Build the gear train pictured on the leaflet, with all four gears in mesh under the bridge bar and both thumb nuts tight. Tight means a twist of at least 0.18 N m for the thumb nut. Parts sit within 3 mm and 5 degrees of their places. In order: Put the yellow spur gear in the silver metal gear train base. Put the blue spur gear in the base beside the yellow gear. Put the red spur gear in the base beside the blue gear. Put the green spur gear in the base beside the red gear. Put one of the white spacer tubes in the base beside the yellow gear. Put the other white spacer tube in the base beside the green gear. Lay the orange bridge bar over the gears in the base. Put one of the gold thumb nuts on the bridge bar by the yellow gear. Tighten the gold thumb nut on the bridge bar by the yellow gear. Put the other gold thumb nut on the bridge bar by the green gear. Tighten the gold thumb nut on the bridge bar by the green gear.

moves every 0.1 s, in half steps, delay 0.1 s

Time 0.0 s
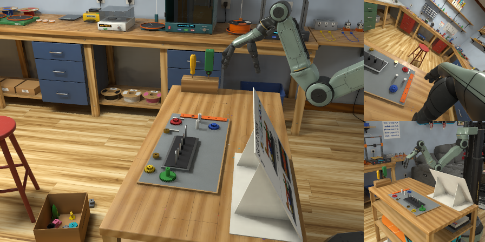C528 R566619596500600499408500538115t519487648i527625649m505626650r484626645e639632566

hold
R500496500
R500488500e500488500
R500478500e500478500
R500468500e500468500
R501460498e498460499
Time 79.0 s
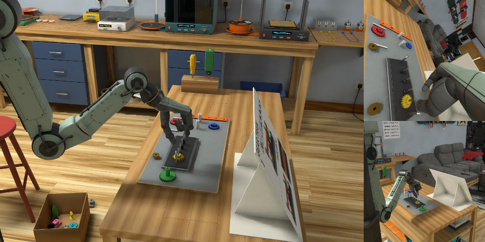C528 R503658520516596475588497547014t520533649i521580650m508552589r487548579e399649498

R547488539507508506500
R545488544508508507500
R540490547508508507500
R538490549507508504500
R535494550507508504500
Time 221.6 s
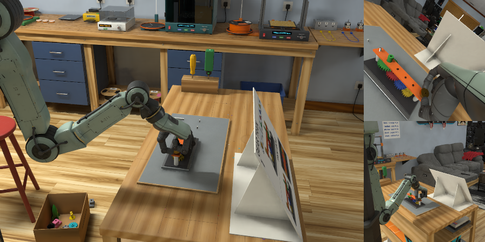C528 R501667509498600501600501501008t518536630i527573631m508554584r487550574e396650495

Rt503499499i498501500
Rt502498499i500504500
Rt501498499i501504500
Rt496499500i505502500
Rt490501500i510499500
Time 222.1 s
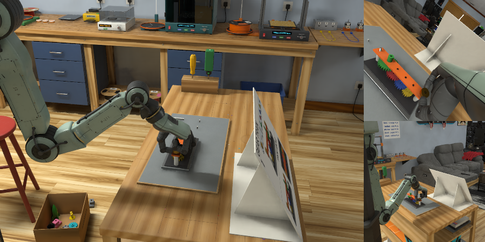C528 R501667509499600501600501501012t522534629i524576630m508554584r487550574e396650495

Rt487503500i512496500
Rt489504500i508495500
Rt496505499i503494499
Rt502507499i498493498
Rt505508499i496492498
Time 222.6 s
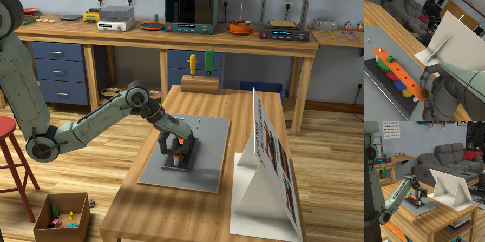C528 R502667509499600501600501501007t508537629i538572630m508554584r487550574e396650495

Rt505505500i496495499
Rt505504499
Rt506503498i496497498
Rt507503498i495497498
Rt508503498i494497497
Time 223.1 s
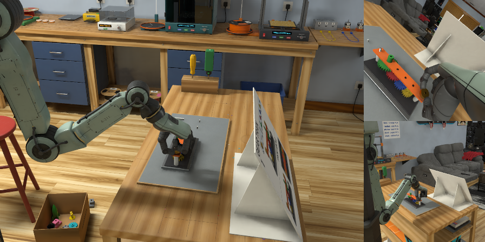C528 R502666509499600501600501501002t511540630i535569630m508554584r487550574e396649495

Rt508503498i494497498
Rt509504498i495497498
Rt508505498i496496498
Rt507505497
Rt504499499i498500499
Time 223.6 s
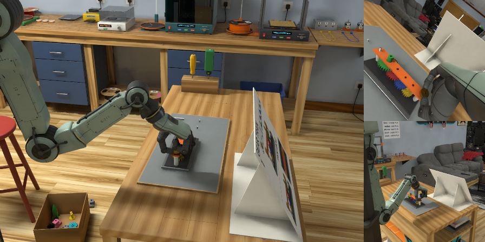C528 R501666509499600501600501501008t518536630i527573631m508554584r487550574e396650495

Rt503498499i499503500
Rt501498499i499505500
Rt498499499i503503500
Rt492500500i508500500
R500500500t488502500i512496500
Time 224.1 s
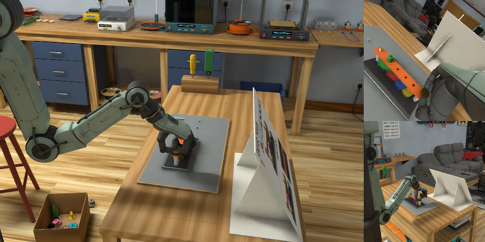C528 R502667509499600501600501501014t522533629i525578631m508554584r487550574e396650495

Rt487504500i510495500
Rt493505500i505495500
Rt500506500i500494499
Rt504508499i496492498
Rt505507499i496493498
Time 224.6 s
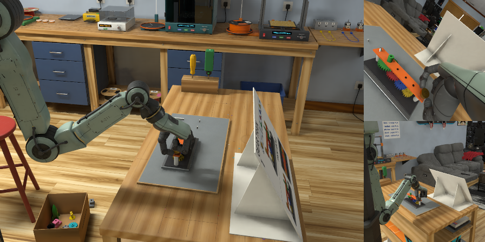C528 R502667509499600501600501501005t508538629i537571630m508554584r487550574e396650495

Rt505504499i496496498
Rt506503499
Rt506503498i495497497
Rt507503498i495497498
Rt508503498i494497498
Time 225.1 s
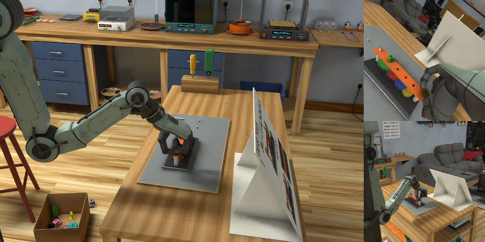C528 R502667509499600501600501501004t512539630i534570631m508554584r487550574e396650495

Rt509504498i495497498
Rt508505497i495496497
Rt507505497i496495497
Rt506505497
Rt503499499i499502499
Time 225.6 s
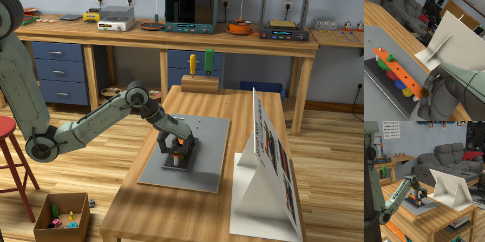C528 R501667509499600501600501501008t520536630i525573631m508554584r487550574e396650495

Rt502498499i500505500
Rt500498499i502504500
Rt495499499i506501500
Rt489501500i511498500
Rt487503500i512495500
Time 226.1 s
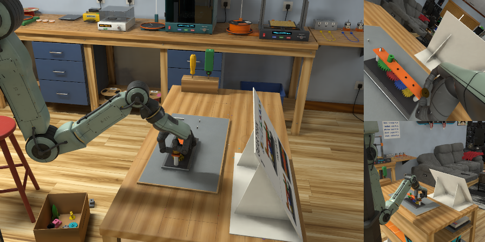C528 R501667509499600501600501501014t521533629i527577630m508554584r487550574e396650495

Rt490505500i507495500
Rt497506499i501494499
Rt503507499i497493498
Rt505508499i496492498
Rt505505500i496495499
